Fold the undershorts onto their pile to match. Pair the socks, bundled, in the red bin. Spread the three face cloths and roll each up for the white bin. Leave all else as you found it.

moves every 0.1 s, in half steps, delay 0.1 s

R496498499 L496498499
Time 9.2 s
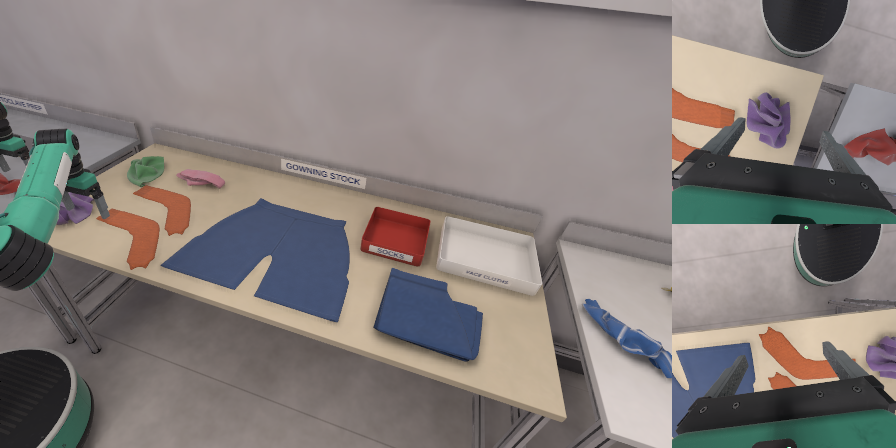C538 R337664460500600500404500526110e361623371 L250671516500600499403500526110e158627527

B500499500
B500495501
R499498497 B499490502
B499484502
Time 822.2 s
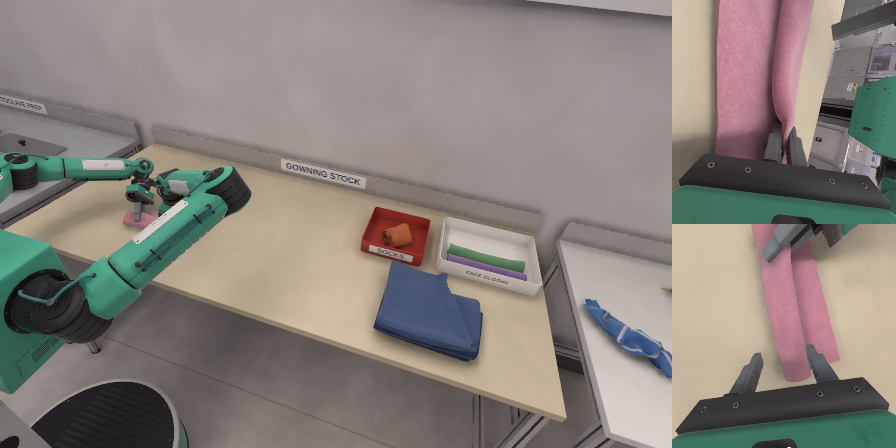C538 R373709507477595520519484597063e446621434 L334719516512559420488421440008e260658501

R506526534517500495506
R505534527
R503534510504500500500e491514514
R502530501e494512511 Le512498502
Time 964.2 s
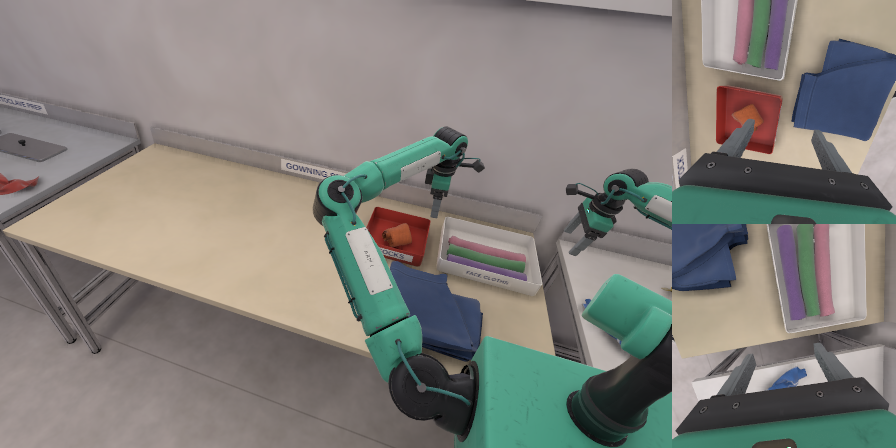C538 R688656442490599512531492595086e735602351 L592651471509599506468508406084e512611412

R500484436496500499503 L422476456500498506500
R500486436496500499500 L420480456498500506500
R502488437 L418482457498500506500e444508462
R500492436496500499500 L417484459500500506500
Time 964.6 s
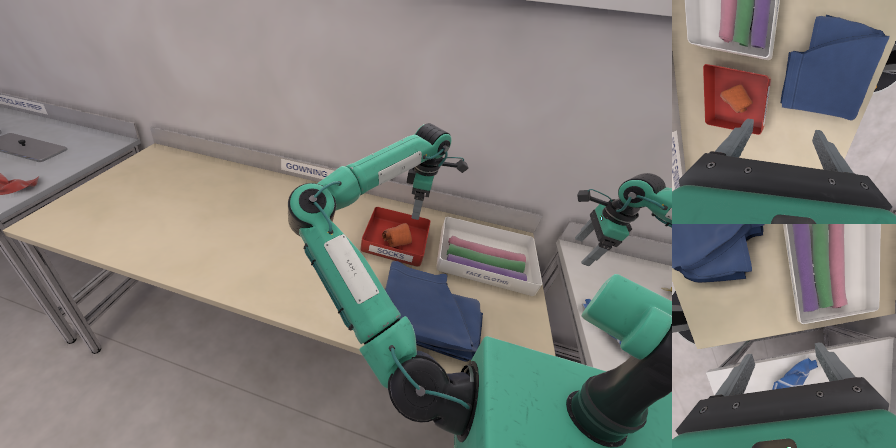C538 R689653429492599510531493595089e740599342 L575647462505600505469507405087e498613405

R499494440 L421488460500500506503
R499496461 L450494473
R501498485 L483496489
hold
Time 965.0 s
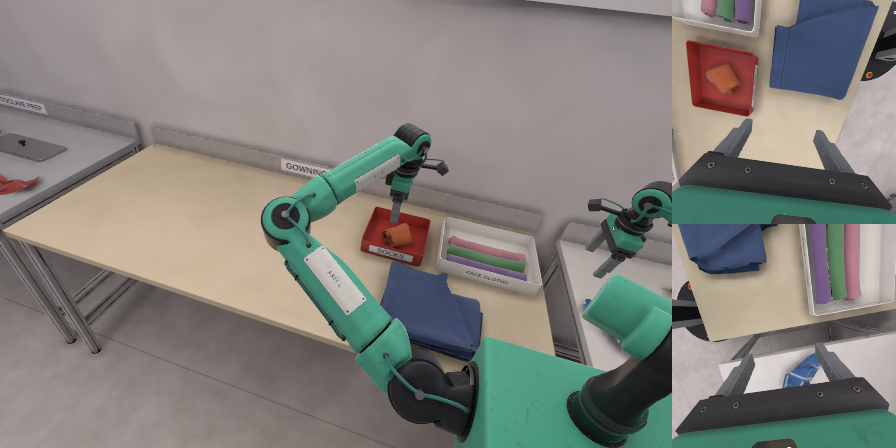C538 R688652417492599509531494595089e744598335 L559644454502600505468506405090e487616397

hold
R501498496
hold
hold
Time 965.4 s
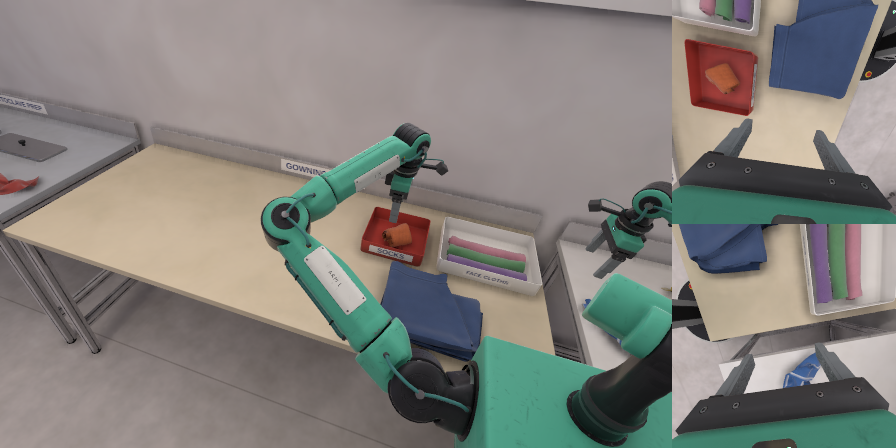C538 R689652418492599508531495595089e744598335 L559644454502600505468505405090e487616397

hold
hold
hold
L501498498
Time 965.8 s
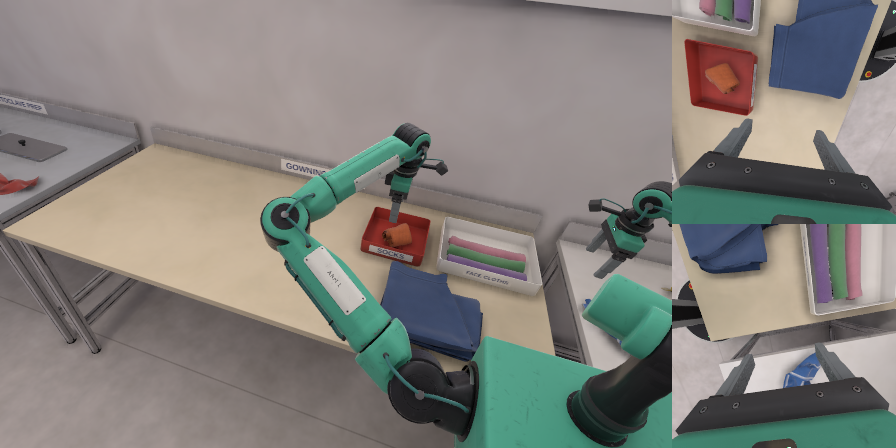C538 R689652418492599508531495595089e744598335 L559644454502600505468505405090e488616397

R502500501 L503498499
hold
hold
L501498498
hold
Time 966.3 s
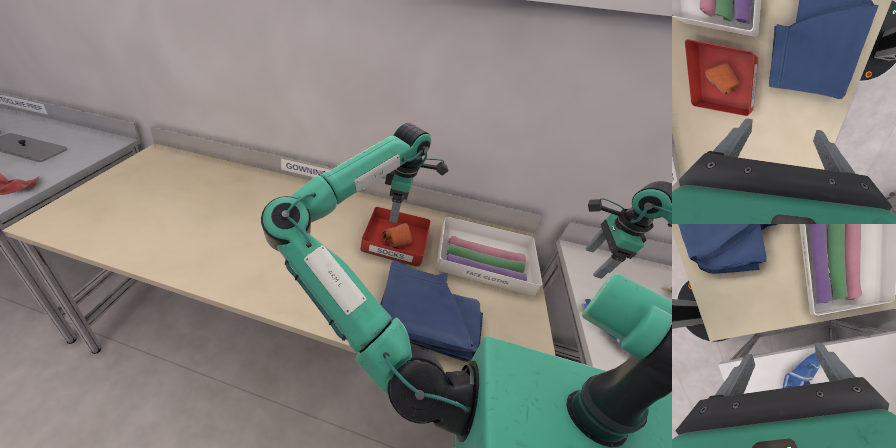C538 R689652418492599508531495595089e744598335 L560645455501600505468505405090e488616397

hold
hold
hold
hold
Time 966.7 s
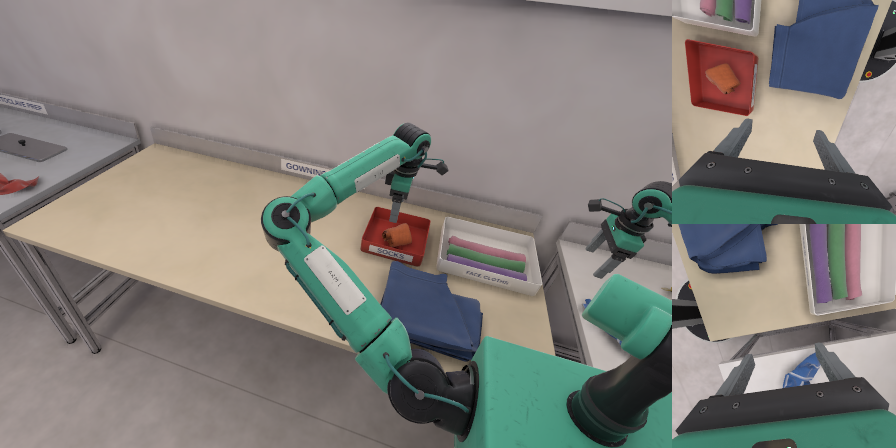C538 R689652418492599508531495595089e744598335 L560644455502600505468505405090e488616397

hold
hold
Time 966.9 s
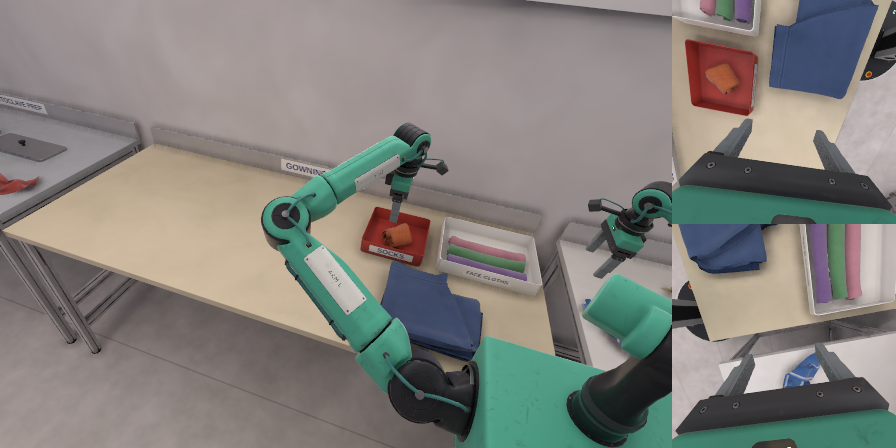C538 R689652418492599508531495595089e744598335 L560645455502600505468505405090e488616397

hold
hold
hold
hold
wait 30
done
